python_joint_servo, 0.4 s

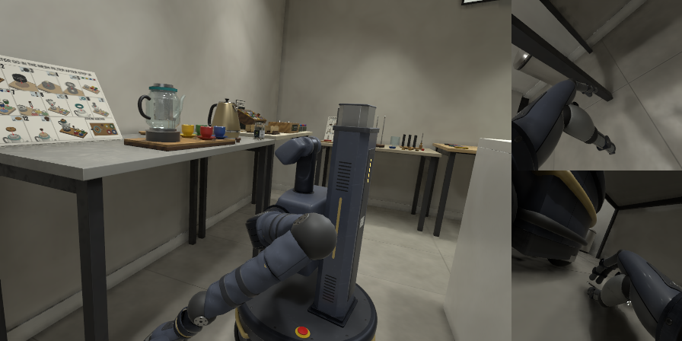R joints -13 37 -21 55 140 -86 -127, 235 -251 22, 4 78 -62, 34 57 74, 12, tips 15 34 124, 24 60 125, 6 61 125, -10 40 66, -22 39 59. L joints 62 146 -110 128 108 -12 -25, 144 540 292, 0 0 -100, -97 -26 0, 96, tips 15 12 123, 24 -106 124, 7 -106 126, -10 -40 66, -21 -39 60. Torso joints 77. Base. Camera -366 952 931, 55 -82 -19, -82 -56 7
right.servo_j([-0.223, 0.648, -0.360, 0.965, 2.449, -1.498, -2.222])
right.gripper.move(0.012)
right.move_thumb(0.015, 0.034, 0.124)
right.move_index(0.024, 0.060, 0.125)
right.move_middle(0.006, 0.061, 0.125)
right.move_ring(-0.010, 0.040, 0.066)
right.move_little(-0.022, 0.039, 0.059)
left.servo_j([1.085, 2.556, -1.919, 2.235, 1.886, -0.209, -0.443])
left.gripper.move(0.096)
left.move_thumb(0.015, 0.012, 0.123)
left.move_index(0.024, -0.106, 0.124)
left.move_middle(0.007, -0.106, 0.126)
left.move_ring(-0.010, -0.040, 0.066)
left.move_little(-0.021, -0.039, 0.060)
torso.move(0.077)
base.move(0.000, 0.000, 0.000)

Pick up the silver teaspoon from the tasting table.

right.servo_j([-0.217, 0.644, -0.361, 0.949, 2.446, -1.507, -2.228])
right.gripper.move(0.006)
right.move_thumb(0.015, 0.037, 0.124)
right.move_index(0.024, 0.058, 0.125)
right.move_middle(0.006, 0.059, 0.124)
right.move_little(-0.021, 0.039, 0.059)
left.move_thumb(0.014, 0.012, 0.123)
